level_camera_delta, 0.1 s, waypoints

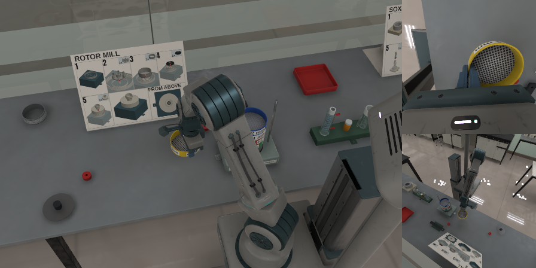R -34 1111 807, -1 100 -1, -37 0 93, 3. Base. Camera 1238, 0 78 62, 100 0 0

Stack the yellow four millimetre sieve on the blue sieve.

R532465540501495500497 B500500500
